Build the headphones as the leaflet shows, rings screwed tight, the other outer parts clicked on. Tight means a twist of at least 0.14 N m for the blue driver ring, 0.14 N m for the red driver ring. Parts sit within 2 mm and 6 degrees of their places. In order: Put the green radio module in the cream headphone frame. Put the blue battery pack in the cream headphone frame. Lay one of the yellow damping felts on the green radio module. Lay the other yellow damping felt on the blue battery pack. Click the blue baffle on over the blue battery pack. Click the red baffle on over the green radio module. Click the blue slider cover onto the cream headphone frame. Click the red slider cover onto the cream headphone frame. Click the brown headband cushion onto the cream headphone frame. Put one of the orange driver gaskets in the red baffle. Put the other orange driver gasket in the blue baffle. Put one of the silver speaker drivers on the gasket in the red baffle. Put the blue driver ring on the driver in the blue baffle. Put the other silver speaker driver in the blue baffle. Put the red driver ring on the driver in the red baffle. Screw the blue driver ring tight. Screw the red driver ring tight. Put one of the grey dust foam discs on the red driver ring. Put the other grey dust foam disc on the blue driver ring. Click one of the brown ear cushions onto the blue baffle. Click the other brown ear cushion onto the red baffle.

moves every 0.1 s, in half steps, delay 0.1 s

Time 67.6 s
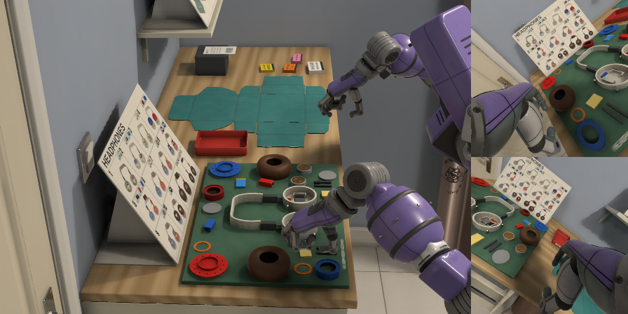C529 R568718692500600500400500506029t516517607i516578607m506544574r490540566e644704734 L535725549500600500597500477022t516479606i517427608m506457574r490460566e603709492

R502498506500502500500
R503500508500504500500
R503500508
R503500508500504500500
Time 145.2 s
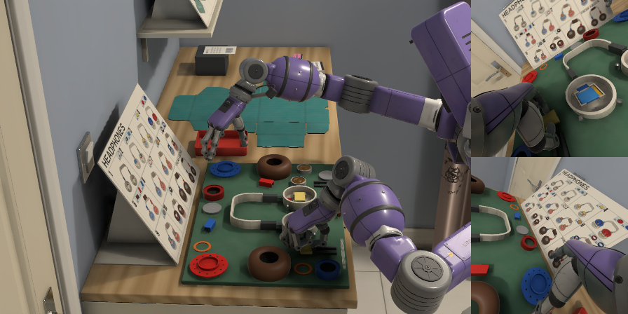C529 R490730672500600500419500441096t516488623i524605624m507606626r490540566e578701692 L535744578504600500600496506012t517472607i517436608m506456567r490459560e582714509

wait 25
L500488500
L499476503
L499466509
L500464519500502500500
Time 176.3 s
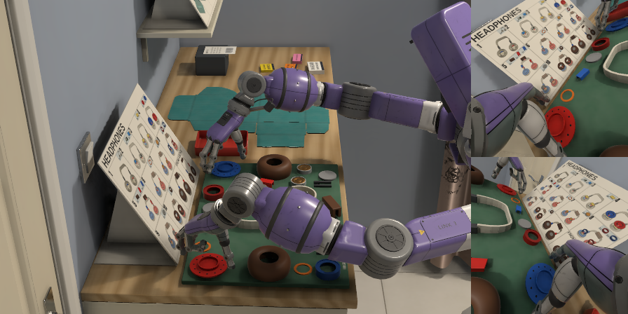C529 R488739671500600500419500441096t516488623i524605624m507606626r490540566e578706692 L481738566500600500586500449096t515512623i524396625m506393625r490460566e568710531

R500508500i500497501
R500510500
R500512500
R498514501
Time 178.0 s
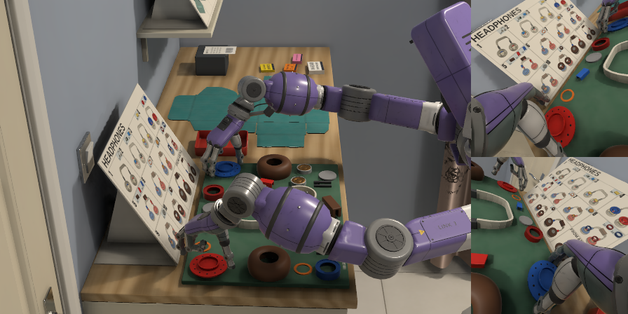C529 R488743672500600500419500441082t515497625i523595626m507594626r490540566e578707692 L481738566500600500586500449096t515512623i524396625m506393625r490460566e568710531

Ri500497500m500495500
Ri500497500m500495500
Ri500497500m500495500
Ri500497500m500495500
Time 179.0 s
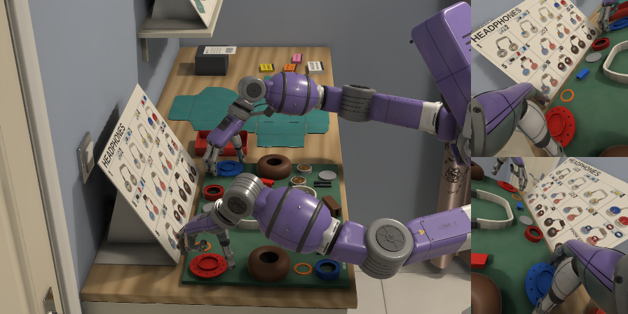C529 R488743672500600500419500441081t515491624i524586626m506587625r490540566e578708692 L481738566500600500586500449096t515512623i524396625m506393625r490460566e568710531

Rt500511502i499498500m500496499r500500498
Rt500518503i500494500m500493499r500500497
Rt500520503i500491500m500491499
Ri500490500m500490499r500500497
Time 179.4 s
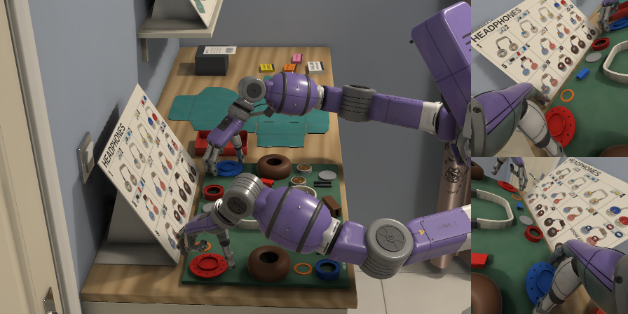C529 R488743672500600500419500441078t515493624i524586625m506587625r490540564e578708692 L481738566500600500586500449096t515512623i524396625m506393625r490460566e568710531

Rr500500497
Rm500490499
Rr500501497
hold
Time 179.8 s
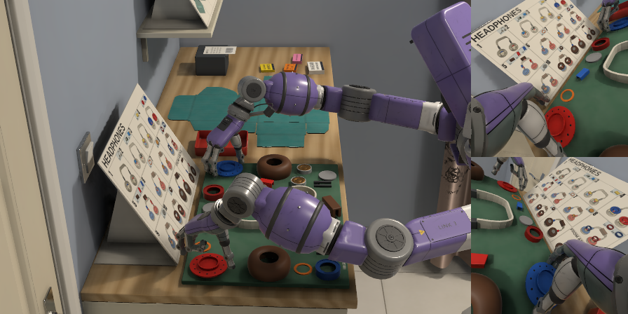C529 R488743671500600500419500441077t515493624i524586626m506586625r490540561e578708692 L481738566500600500586500449096t515512623i524396625m506393625r490460566e568710531

hold
Rt501519503r500501497
hold
hold
R500496500i498491500r500501499
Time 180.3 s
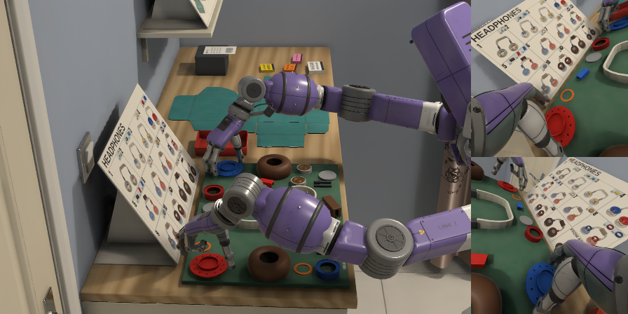C529 R488743671500600500419500441077t515493625i524586626m506586625r490542557e578708692 L481738566500600500586500449096t515512623i524396625m506393625r490460566e568710531

R500490500
R500486500
R500486500
R501492502t500511499i500494499m500494499
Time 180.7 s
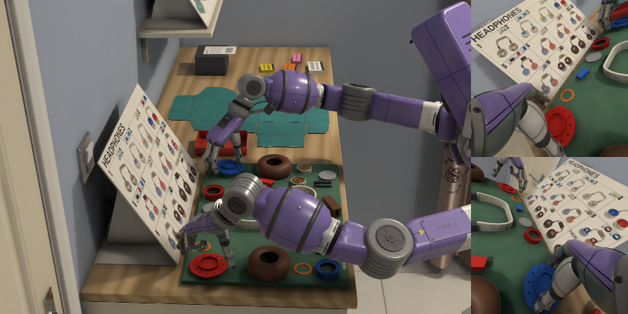C529 R488741671500600500419500441061t515504627i523581626m506581625r490543556e578706692 L481738565500600500586500449096t515512623i524396625m506393625r490460566e568710531

Rt500511499
Rt500512499m500494499
Rt500513499i500494499m500493499
Rt501514499i500493499m500492499
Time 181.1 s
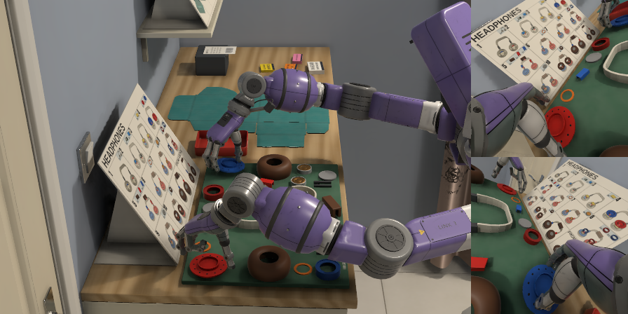C529 R488740671500600500419500441060t515504626i523580625m506580625r490543556e578706692 L481738566500600500586500449096t515512623i524396625m506393625r490460566e568710531

hold
Rt501516500i499492500m500491499
hold
Rt500517499i499492499m500491498
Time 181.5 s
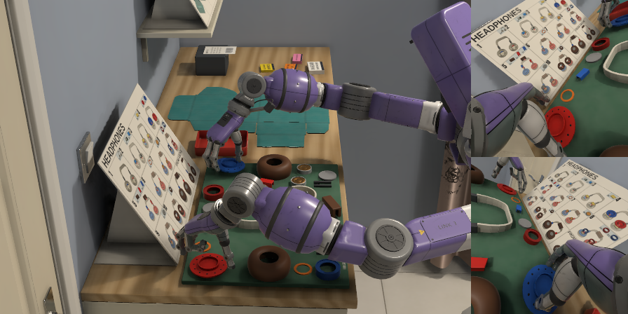C529 R488740671500600500419500441060t515504625i524579625m506579625r490543556e578706692 L481738566500600500586500449096t515512623i524396625m506393625r490460566e568710531

hold
R500502500
hold
R500504500
hold
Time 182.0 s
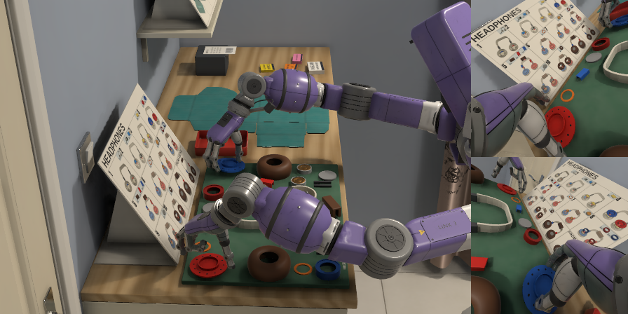C529 R488740671500600500419500441059t515504625i524578625m507578625r490543556e578706692 L481738566500600500586500449096t515512623i524396625m506393625r490460566e568710531

R500504500
hold
R500504500
R500504500
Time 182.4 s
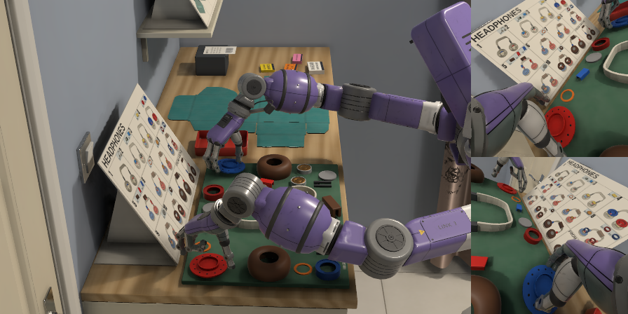C529 R488741671500600500419500441059t515504625i524578625m507578625r490543556e578707692 L481738566500600500586500449096t515512623i524396625m506393625r490460566e568710531

R500504500t501518500
R500504500
hold
R500500500
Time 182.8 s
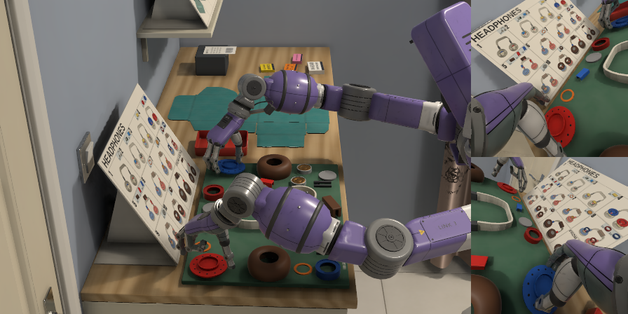C529 R488741671500600500419500441059t515504625i524578625m507578625r490543556e578707692 L481738566500600500586500449096t515512623i524396625m506393625r490460566e568710531

hold
hold
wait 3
Rt501512501i499495500m500494499
Rt500504500i500499500m500498500
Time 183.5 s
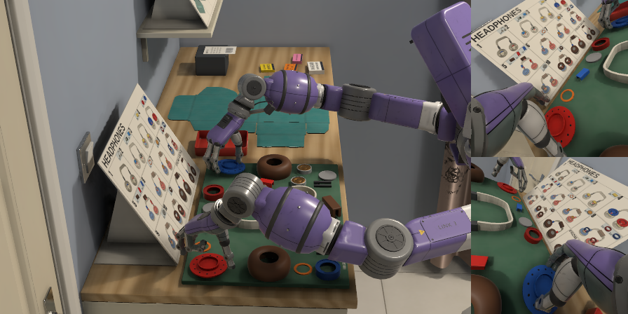C529 R488741671500600500419500441059t515504625i524578625m507578625r490543556e578707692 L481738566500600500586500449096t515512623i524396625m506393625r490460566e568710531

Rt500499500i500501500m500501500
Rt500499500i500501500m500501500
Rt500498500i500502500m500502500
Rt500498500i500503500m500503500
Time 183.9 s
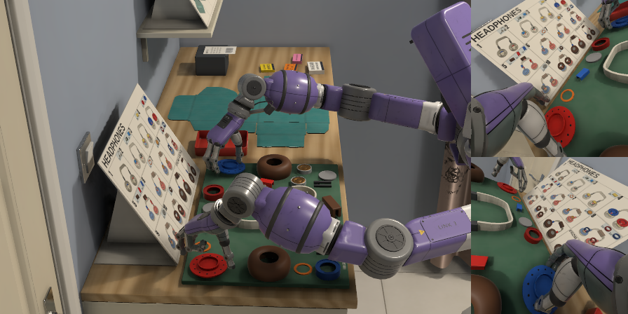C529 R488741671500600500419500441062t515502625i524579625m507580625r490543556e578707692 L481738566500600500586500449096t515512623i524396625m506393625r490460566e568710531

Rt500494500i500508500m500508500r500499502
Rt500489499i500515500m500515500r500499505
Rt500489499r500498506
Rr500498506
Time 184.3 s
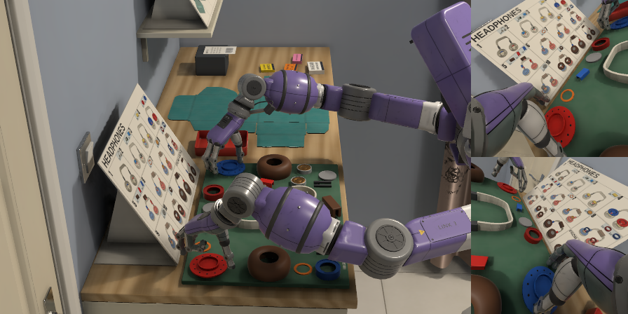C529 R488741671500600500419500441077t515496625i524588626m507588625r490542558e578707692 L481738566500600500586500449096t515512623i524396625m506393625r490460566e568710531

Rt500499500r500499505
Rt500504501i500501500
R498498501t500505501
R498494501t500506501
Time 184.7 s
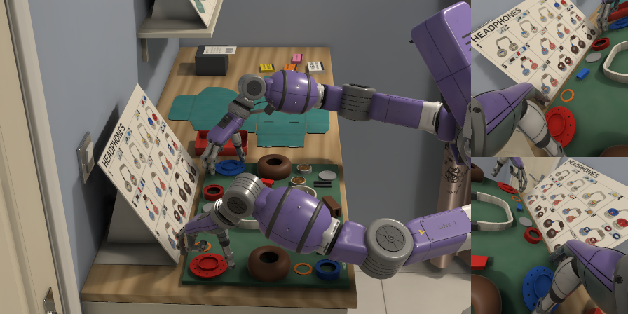C529 R488741671500600500419500441090t515490624i524595625m507596625r490540565e578707692 L481738566500600500586500449096t515512623i524396625m506393625r490460566e568710531

R500486500
R500482500t500503500
R500480500r500500501
R500482500
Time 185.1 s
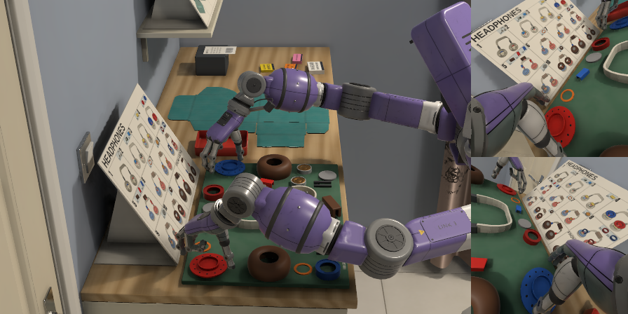C529 R488739672500600500419500441084t515496625i524596625m507596625r490540565e578706692 L481738566500600500586500449096t515512623i524396625m506393625r490460566e568710531

R500486500
R500492500
hold
hold
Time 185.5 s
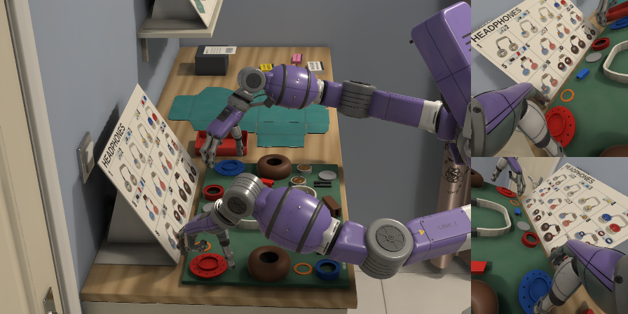C529 R488736672500600500419500441083t515497625i524596625m507596625r490540566e577704691 L481738566500600500586500449096t515512623i524396625m506393625r490460566e568710531

hold
Ri500501500m500499500
Rt500498500i497503500m499486498
Rt500494499i494507499m498464483
Rt500492499i493508499m499453461
Rt500492498i494506498m501464457
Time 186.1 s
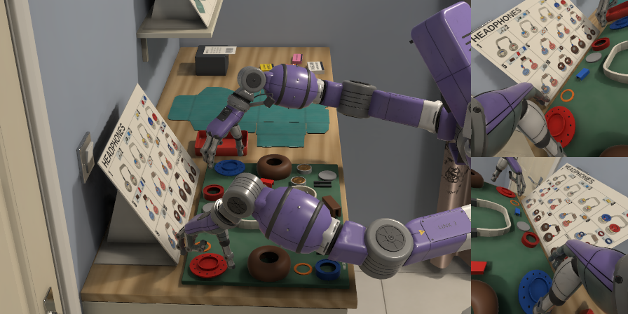C529 R488736672500600500419500441079t515495624i521600625m505579621r490540566e577704691 L481738566500600500586500449096t515512623i524396625m506393625r490460566e568710531

Ri497503499
hold
Rm500499494
Rm500500495
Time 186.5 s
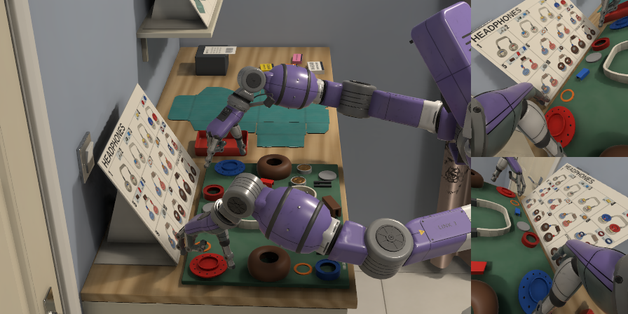C529 R488736672500600500419500441072t515488623i515606623m506544579r490540566e577704691 L481738566500600500586500449096t515512623i524396625m506393625r490460566e568710531

Rt500510502i499490502
Rt500516502i499484502
Rt500516499i500484497
Rt500513493i500488492
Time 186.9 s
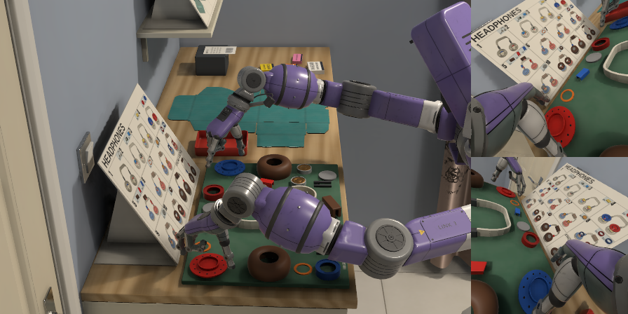C529 R488736672500600500419500441060t515495624i515597625m506544574r490540566e577704691 L481738566500600500586500449096t515512623i524396625m506393625r490460566e568710531

Rt500511486i500492489
Rt500504493
Rt500503494i500496493
Rt500504496i500498500
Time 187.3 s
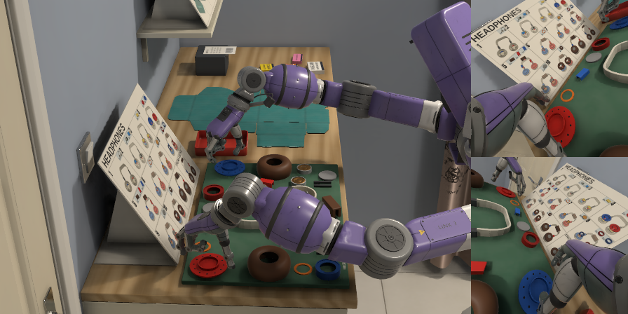C529 R488736672500600500419500441036t515511614i515583615m506544574r490540566e577704691 L481738566500600500586500449096t515512623i524396625m506393625r490460566e568710531

Rt500502496i500501500
Rt500502499i500498500
Rt500505500i501493497m500500498r500500498
Rt501510500i502489497m500500497r500500497
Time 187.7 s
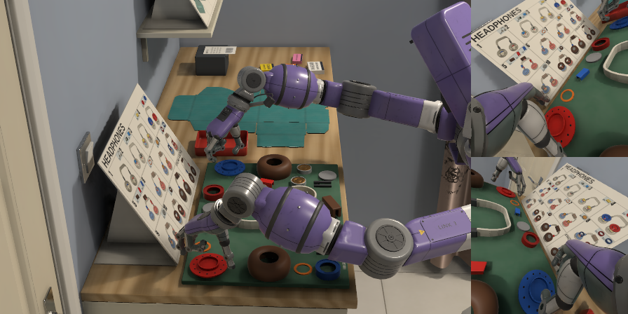C529 R488736672500600500419500441033t515514611i515580613m506544574r490540566e577704691 L481738566500600500586500449096t515512623i524396625m506393625r490460566e568710531

Rt501510499i502491498m500500497
Rt500495500i500506500m500500502r500500501
Rt500492499i499509500
hold
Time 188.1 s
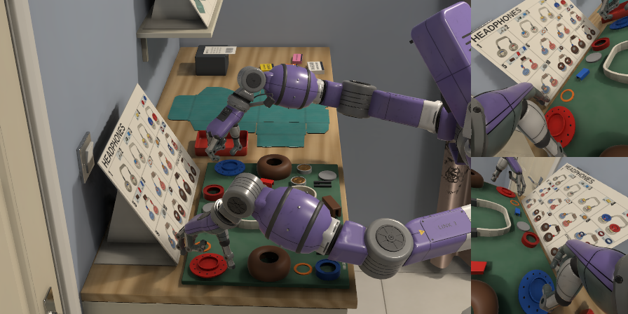C529 R488736672500600500419500441025t516519611i516575611m506544573r490540564e577704691 L481738566500600500586500449096t515512623i524396625m506393625r490460566e568710531

hold
hold
hold
Rt499499500
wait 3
R500502500t500501500i500499500
R503506501t500504500i500496499m500500499
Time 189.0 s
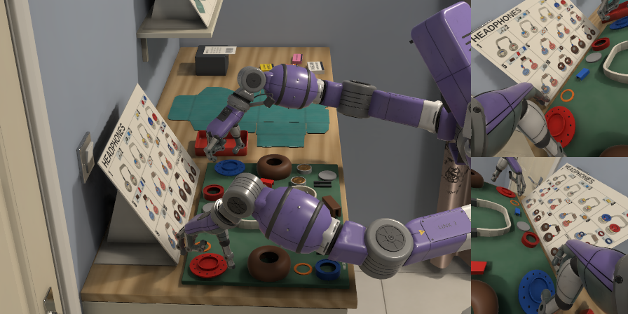C529 R488736672500600500419500441034t515513609i516581611m506544574r490540566e577704691 L481738566500600500586500449096t515512623i524396625m506393625r490460566e568710531

R505508503t500501500i500499500m499500500
R508510504t500503500i500497500m500500499
R506510504t501505499i501495499m500500497r500500497
R506510504t501507499i501493498
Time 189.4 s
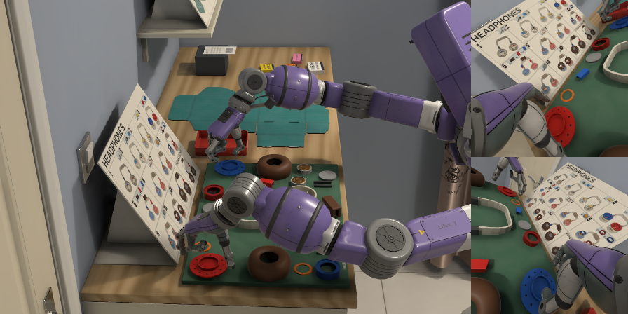C529 R489737672500600500419500441030t515515609i516578611m506544574r490540566e578705693 L481738566500600500586500449096t515512623i524396625m506393625r490460566e568710531

R505510503m500500497
R506510504t500495499i499505499m500500503r500500503
R506512504i499507500
R503512503
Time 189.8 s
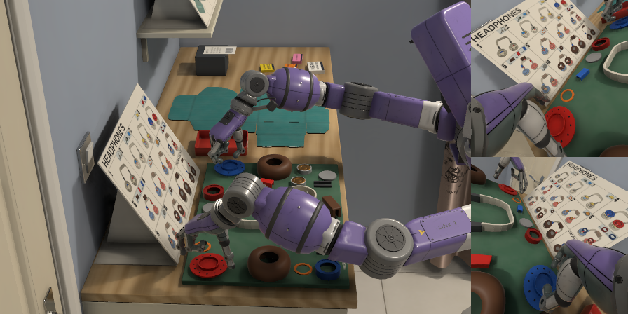C529 R490740673500600500419500441022t516521608i516573609m506544571r490540563e579707695 L481738566500600500586500449096t515512623i524396625m506393625r490460566e568710531

R503510503
R503510503
R505512503
R503512503
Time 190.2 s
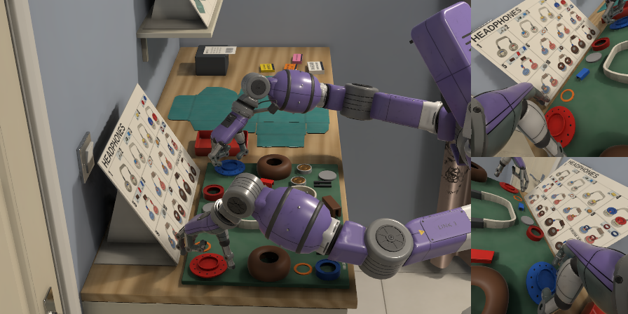C529 R491742673500600500419500441031t516515608i516579609m506544574r490541566e580708696 L481738566500600500586500449096t515512623i524396625m506393625r490460566e568710531

R501510502
R500510500
R500508500
R500504500
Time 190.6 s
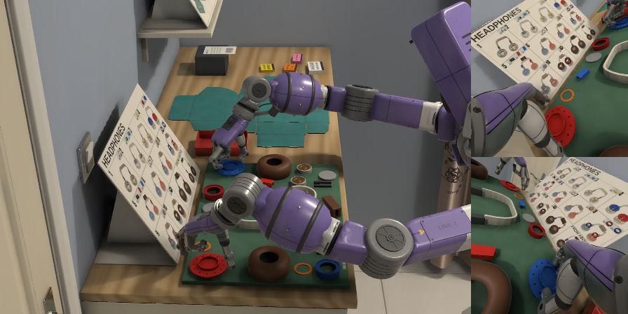C529 R491744674500600500419500441032t516515608i516579609m506544574r490541566e581710697 L481738566500600500586500449096t515512623i524396625m506393625r490460566e568710531

hold
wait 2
R500502500
R500504500
R500504500
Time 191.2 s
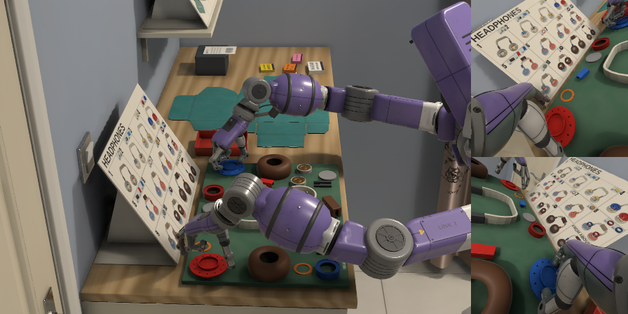C529 R491745674500600500419500441032t516515608i516579609m506544574r490541566e581710697 L481738566500600500586500449096t515512623i524396625m506393625r490460566e568710531

R500504500
hold
R500504500
hold
Rt500500501i500501501
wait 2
Rt501505499i501496499
hold
R500504500
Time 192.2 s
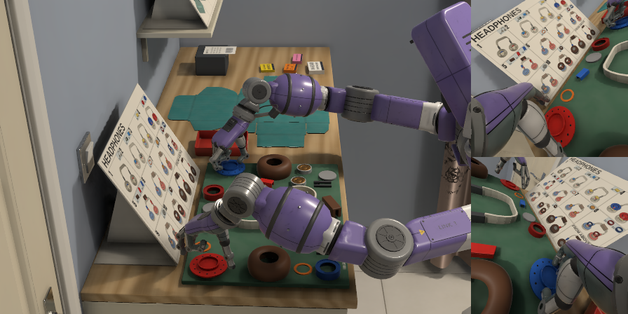C529 R491745674500600500419500441031t516515608i516579609m506544574r490541566e581710697 L481738566500600500586500449096t515512623i524396625m506393625r490460566e568710531

Rt500503499i499502500
Rt500502499i500497499m500500499r500500499
Rt500504499i501495499m500500497r500500497
Rt500505499i501492498
Rm500500497r500500497
Rt500506499m500500497r500500497
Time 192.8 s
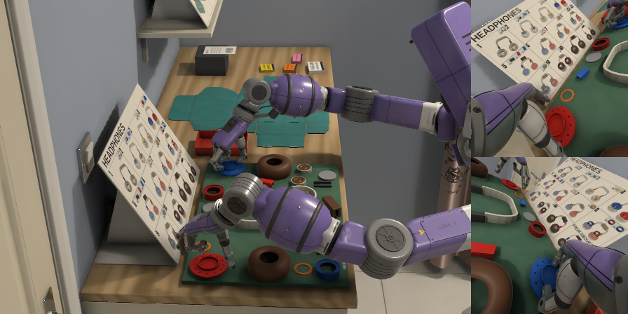C529 R491745674500600500419500441025t516519607i516576607m506544572r490541564e581711697 L481738566500600500586500449096t515512623i524396625m506393625r490460566e568710531

Rm500500497
Rm500500497r500500497
R500498500m500500497r500501497
R500494500
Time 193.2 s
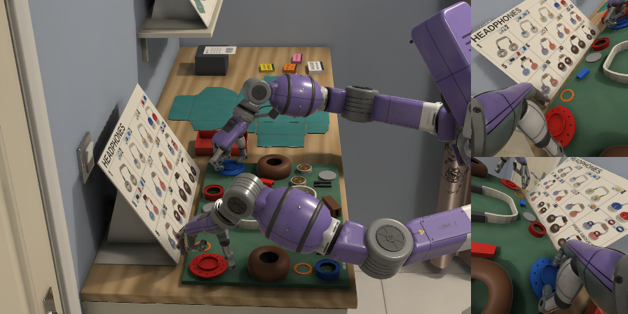C529 R491745674500600500419500441025t516519607i516575607m506544569r490541561e581711697 L481738566500600500586500449096t515512623i524396625m506393625r490460566e568710531

R500486500m500500497r500501497
R500482500
R500484500t501506498m500500497r500501498
hold
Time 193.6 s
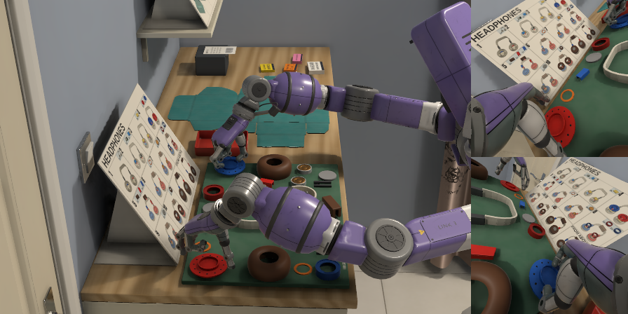C529 R491743674500600500419500441025t516520607i516575607m506544565r490542557e581710697 L481738566500600500586500449096t515512623i524396625m506393625r490460566e568710531

R500496500
Rm500501499r500501499
hold
hold
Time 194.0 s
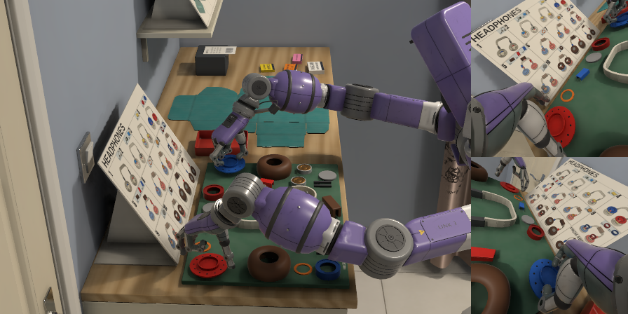C529 R491742674500600500419500441025t517520607i516575607m506545563r490543556e581709697 L481738566500600500586500449096t515512623i524396625m506393625r490460566e568710531

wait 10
R501492496
R503484491
R506478485498500501500
R507476483
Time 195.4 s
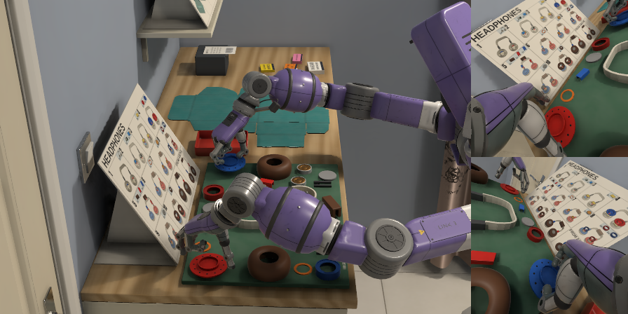C529 R492740673500600500419500441025t517520607i516575607m506545563r490543555e581708697 L481738566500600500586500449096t515512623i524396625m506393625r490460566e568710531

R509478476496500499500
R510478467
R515482461
R518482458498500501500
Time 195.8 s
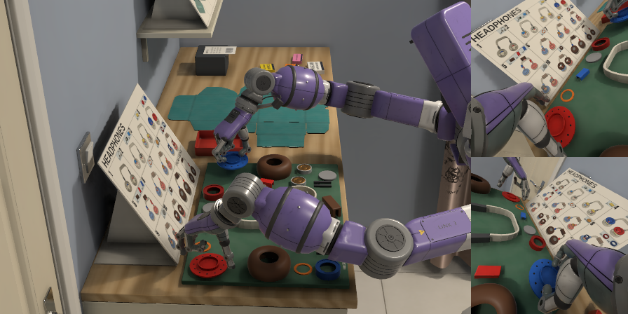C529 R494735667500600498419499441025t517520607i516575607m506545563r490543555e581707698 L481738566500600500586500449096t515512623i524396625m506393625r490460566e568710531

R521486457496500501500
R523488454
R526490451496500499500
R530492450e508496510
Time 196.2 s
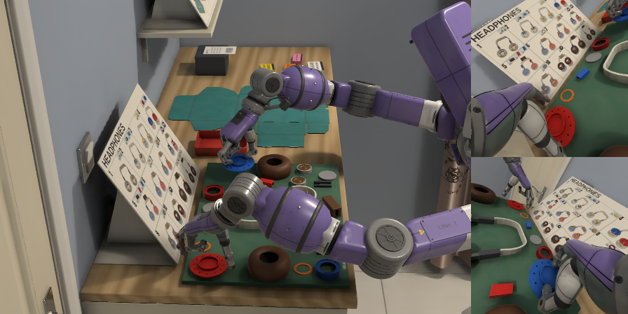C529 R498733657499600496419497441025t517520607i516575607m506545563r490543555e582708699 L481738566500600500586500449096t515512623i524396625m506393625r490460566e568710531

R532496451
R534500451498500501500
R535504446
R537504446496498499500
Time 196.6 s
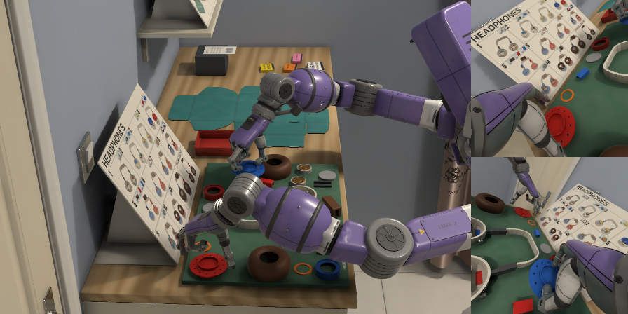C529 R505732647499600494419496442025t517520607i516575607m506545563r490543555e584708701 L481738566500600500586500449096t515512623i524396625m506393625r490460566e568710531

R537502446
R537502446
R539502445498500501500
R539504447
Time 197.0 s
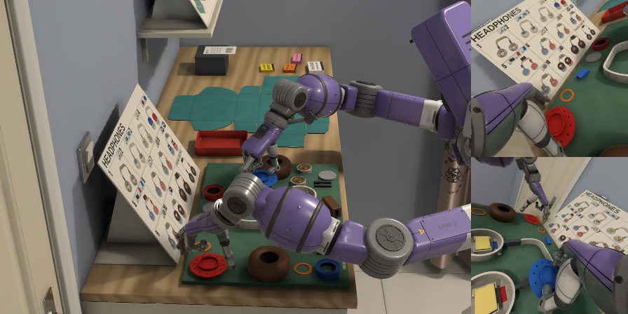C529 R512732635499600493419495441025t517520607i516575607m506545563r490543555e584709702 L481738566500600500586500449096t515512623i524396625m506393625r490460566e568710531

R539504445497500499500e496496495
R537504446497500499500
R535502448
R533502449498500501500
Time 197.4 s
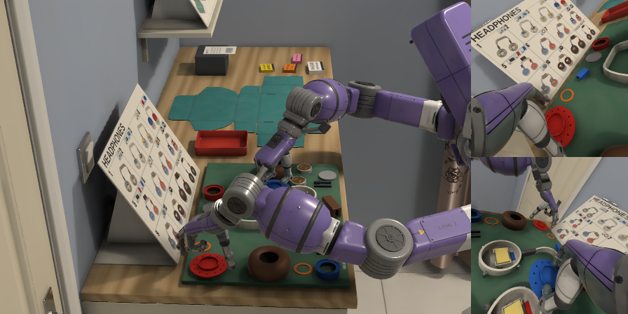C529 R520733624499600491419494442025t517520607i516575607m506545563r490543555e583709700 L481738566500600500586500449096t515512623i524396625m506393625r490460566e568710531

R530502452
R528504453497498499500
R528506457
R527508459
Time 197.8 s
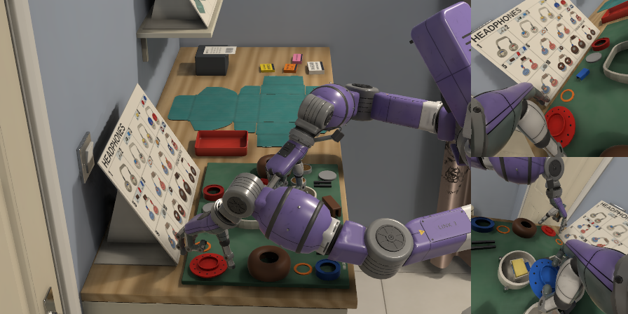C529 R526734614499599490419494441025t517520607i516575607m506545563r490543555e581709697 L481738566500600500586500449096t515512623i524396625m506393625r490460566e568710531

R525510462t499506498
R521512463
R518510466
R516508472
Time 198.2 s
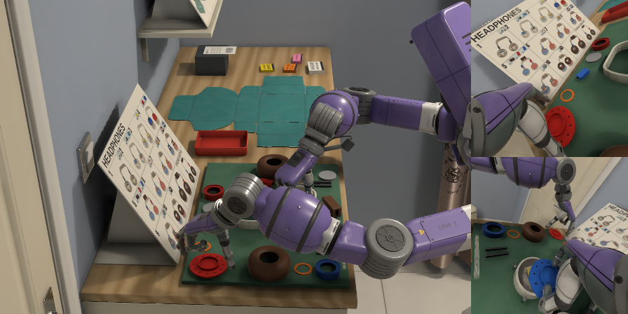C529 R531736606500599490419494441025t516520607i516575607m506545563r490543555e579710693 L481738566500600500586500449096t515512623i524396625m506393625r490460566e568710531

R515506474e494496487
R510506480
R506502487
hold
